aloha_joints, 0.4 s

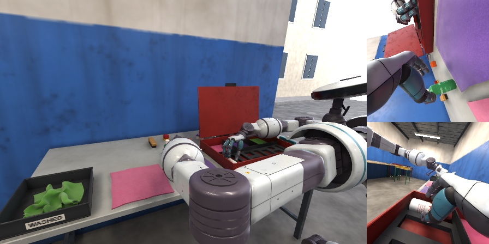R joints 116 30 -91 110 140 -34 -43, 526 204 880, -42 46 -78, 1 86 50, 54, tips 22 21 153, 30 95 155, 6 95 154. L joints 109 104 -83 121 137 -14 -126, 661 517 932, 89 18 -41, -20 98 -1, 72, tips 22 -12 153, 30 -104 155, 6 -104 154. Torso joints 282. Base. Camera -202 868 1361, 87 -40 -28, -41 -91 2
[1.907, 1.817, -1.440, 2.106, 2.394, -0.244, -2.191, 0.60, 0.022, -0.012, 0.153, 0.030, -0.104, 0.155, 0.006, -0.104, 0.154, 2.032, 0.527, -1.590, 1.912, 2.442, -0.593, -0.748, 0.45, 0.022, 0.021, 0.153, 0.030, 0.095, 0.155, 0.006, 0.095, 0.154, 0.282, 0.000, 0.000, 0.000]

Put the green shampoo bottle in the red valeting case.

[1.904, 1.818, -1.433, 2.107, 2.390, -0.245, -2.184, 0.60, 0.022, -0.012, 0.153, 0.030, -0.104, 0.155, 0.006, -0.104, 0.154, 2.112, 0.576, -1.564, 1.959, 2.463, -0.612, -0.712, 0.47, 0.021, 0.020, 0.153, 0.030, 0.095, 0.155, 0.006, 0.095, 0.154, 0.280, 0.000, 0.000, 0.000]
